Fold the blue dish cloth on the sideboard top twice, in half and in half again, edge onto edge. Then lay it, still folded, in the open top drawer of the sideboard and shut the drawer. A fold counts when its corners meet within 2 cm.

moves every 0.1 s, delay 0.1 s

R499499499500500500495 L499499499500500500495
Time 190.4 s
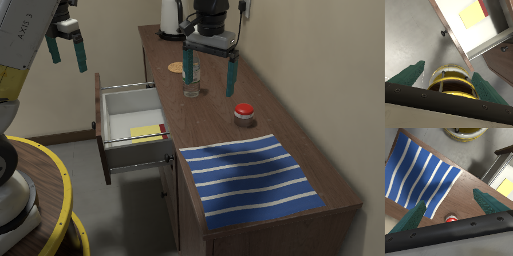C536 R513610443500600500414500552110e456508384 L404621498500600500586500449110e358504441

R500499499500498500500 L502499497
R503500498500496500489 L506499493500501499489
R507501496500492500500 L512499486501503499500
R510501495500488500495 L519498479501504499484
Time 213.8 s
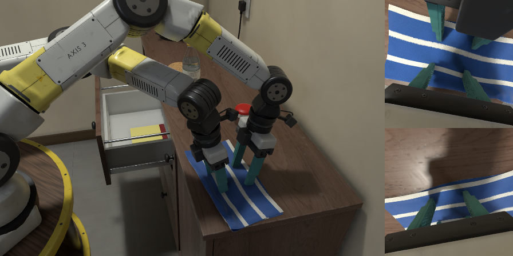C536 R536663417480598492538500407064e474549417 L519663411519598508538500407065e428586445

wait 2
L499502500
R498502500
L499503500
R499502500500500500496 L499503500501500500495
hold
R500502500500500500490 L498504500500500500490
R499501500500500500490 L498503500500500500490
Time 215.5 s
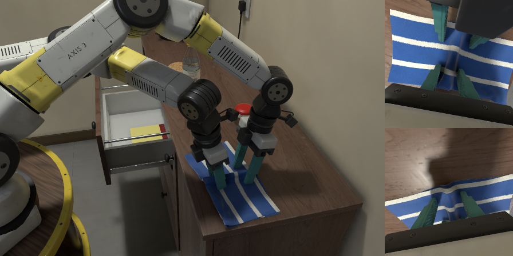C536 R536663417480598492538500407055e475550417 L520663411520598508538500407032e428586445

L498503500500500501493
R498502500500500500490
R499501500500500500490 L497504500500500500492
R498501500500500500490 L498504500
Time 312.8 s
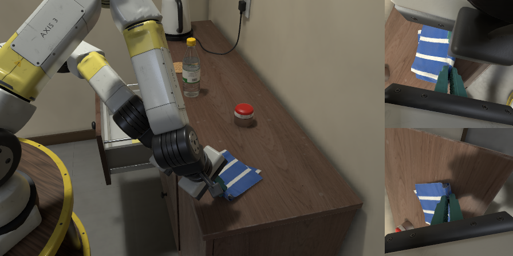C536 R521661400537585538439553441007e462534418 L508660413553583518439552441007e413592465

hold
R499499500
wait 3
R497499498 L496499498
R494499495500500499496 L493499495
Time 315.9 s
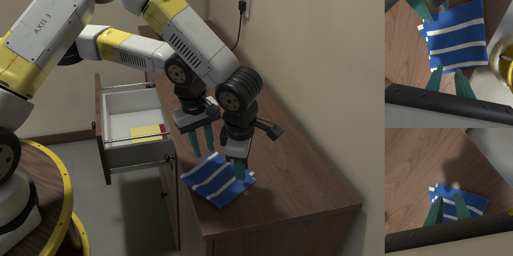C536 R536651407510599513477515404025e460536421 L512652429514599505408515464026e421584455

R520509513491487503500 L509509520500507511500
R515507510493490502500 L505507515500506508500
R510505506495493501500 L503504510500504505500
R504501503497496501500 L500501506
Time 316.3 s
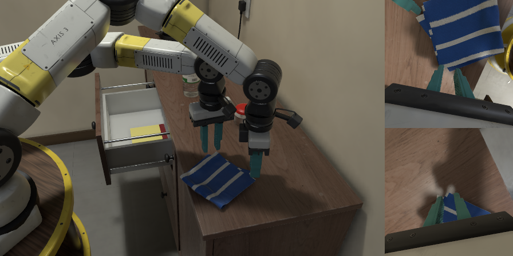C536 R545655413504600502493502400025e464547425 L516656437500600503404501473025e429586444

hold
R499499500 L499499500501500500500
hold
hold
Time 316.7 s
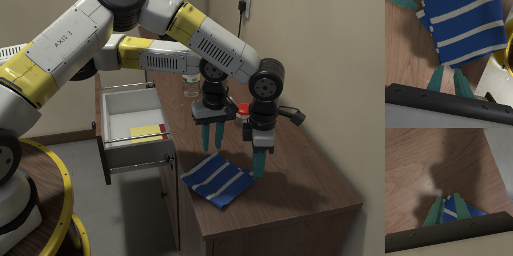C536 R545656413503600500496500400025e465548426 L516656438499600503403500474025e429586443

R499499500500503499506 L498500500500498500504
R499500500500506499513 L497501500499497499507
R498502500500510500500 L496502500499495499500
R497504501500514500511 L496503501499492500508
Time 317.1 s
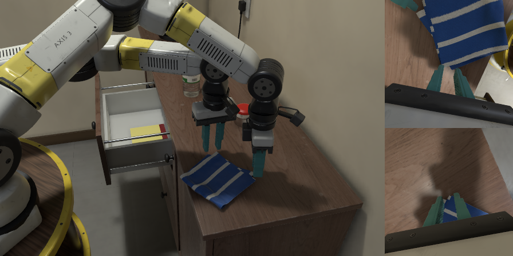C536 R545656413504600500489500401037e464549427 L516657438499600503404500471025e429587444

R497505501500516500500 L497505501499491500500
R497506500501515500500 L497507501499492499500
R497509500501510500500 L497509500499495499500
R497511500500506500500 L497510500500497500500
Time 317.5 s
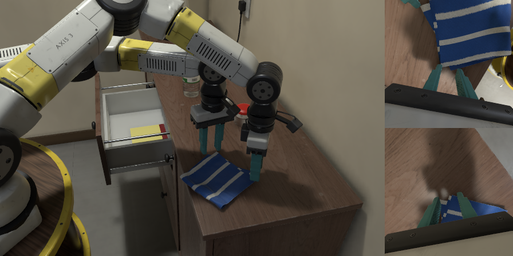C536 R545659414504600499467501406039e464552428 L515660438499600501409500459033e428589446

R498509500 L498508500500498500500e501510499
R499505500 L498505499
R499502499 L498502499
hold
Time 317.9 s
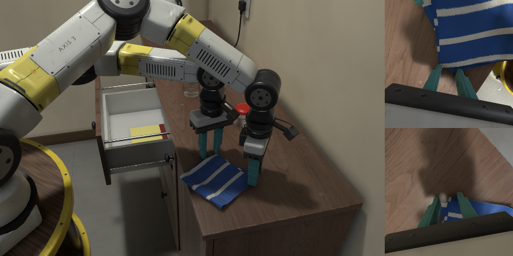C536 R544663414503600499464500407039e465554429 L515663438499600501410500457034e428591446

hold
R499499500 L498500500
hold
R499500499
R499501499 L499501500
L499502500
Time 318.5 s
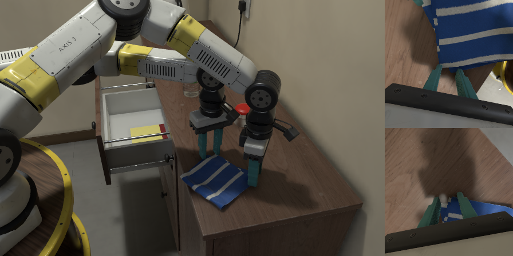C536 R544663414503600499464500407039e465554429 L515663438499600501410500457033e428591446

R499501500
L498502500
R499501500500500500492 L498502500500500500494
hold
R499501500500499499490 L499502500500500500490
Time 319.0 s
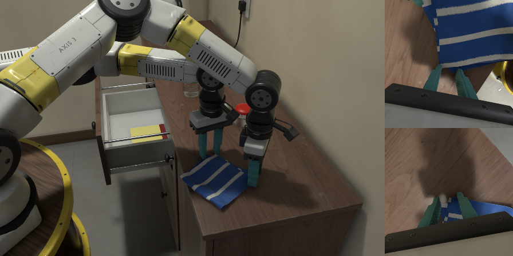C536 R544663414503600499464500407039e465555429 L515663438500600500410500457033e428591446

R500501501500498499500 L500502500
R501501503500498499490 L500502501500500500490
R501501504501497500490 L500502501500500501493
R500501504501497500490 L501502501501500501490
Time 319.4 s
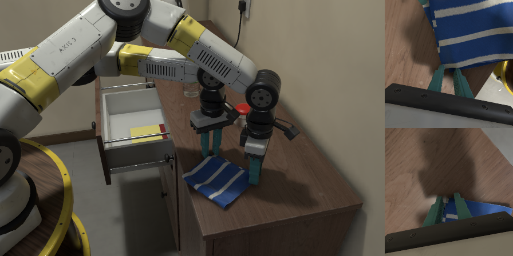C536 R545663415503600499467500405020e465555429 L516663439500600500410500457018e428591445

R500501503501497499494 L501503500501500500500
R500501504500497499500 L500503501
R500501504500498500500 L500502501
R500502503500498500500 L500502501
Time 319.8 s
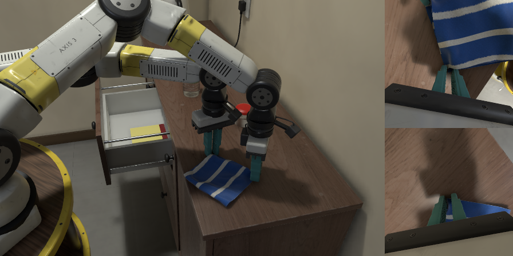C536 R546663416503600499471500404014e465555429 L517663439500600501410500457013e429591443

L500503500
hold
hold
hold
R499500501501500499504 L498501500500500500504
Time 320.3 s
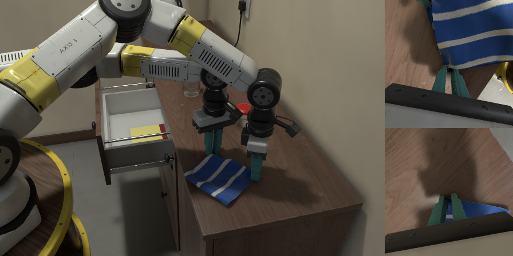C536 R546663416503600498472499404014e465555429 L517663439500600501410500457013e430591443

R499497501501500499520 L498498500500500500521
R500492500 L498493501
R501486499 L497487501
R502483499500500500500 L497483502
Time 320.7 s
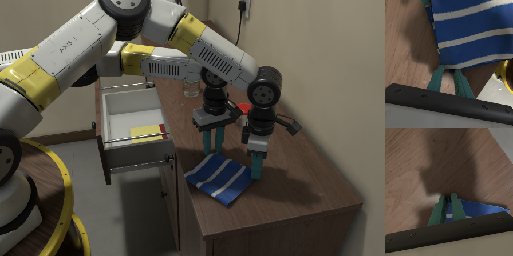C536 R546660416504600499472500404026e465553428 L517661440499600501410500457034e429589443

R502483499 L497484503
R502487499 L497488502
R501491499 L497491501
L498495501
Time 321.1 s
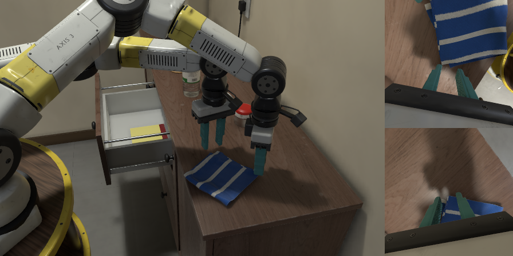C536 R548655416504600499472500404034e465551427 L516655441499600501410500457034e429586444

hold
hold
L498499499
R498499499500500500493 L498499499500500500493
R496498500501501501500
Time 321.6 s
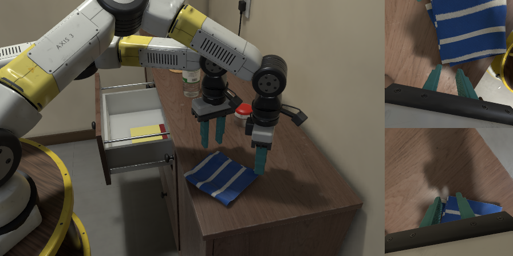C536 R548655416504600499472500404034e465551427 L516655441499600501410500457034e429586444

R493498501502503502486 L497499499500500500486
R489498501504506504500 L496500499
R485498502505509507480 L496500499500500500480
R481497503506512508500 L496500499
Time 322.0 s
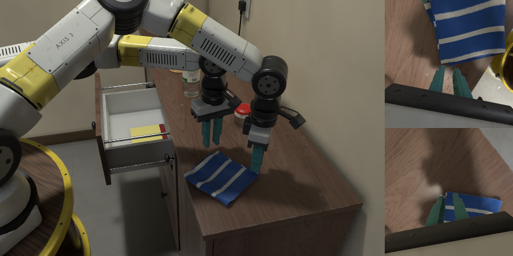C536 R543655416497600504464503407013e466550426 L516655441499600501410499457013e428586445

R479497503507513509495 L496501498500499499495
R478497503508513510500 L496501498
R478497503508513510493 L496500498500500500494
R478496503507513510500 L495500498
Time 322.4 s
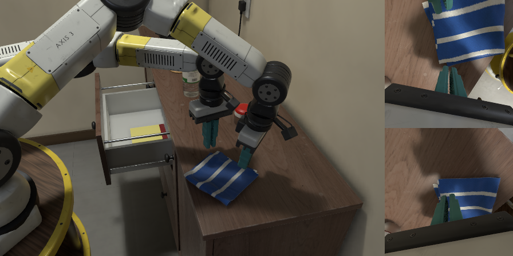C536 R534654418485597517445506417000e468546422 L515656440500600501410500457000e427586447

R478496504507513510500 L495501499
R477498504508513510500 L496501499500499500500
R476500504508513509500 L497501498
R475502504508513509500 L497502498
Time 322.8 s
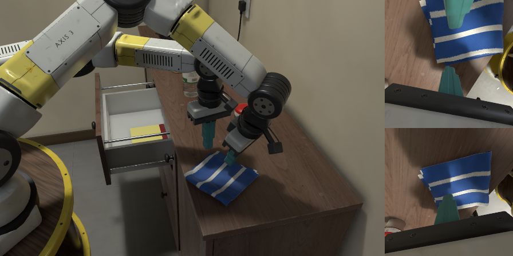C536 R525653420476592532428506430000e469543418 L513657440499600501410500456000e426587448

R474504505507513510500 L497503499
R476507505506511509500 L498505500
R479508506505509507500e504506500 L499507500499499499500
R484509506504506505500e503507503 L499507500
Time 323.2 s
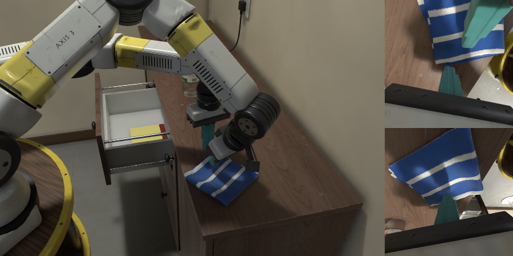C536 R515656422471584545417502444000e471543416 L513660440500600500410500455000e426588449

R488509505502504503500 L498506500500500500500
R493506503501502501500 L498505500e502508497
R496504503 L499503499
hold
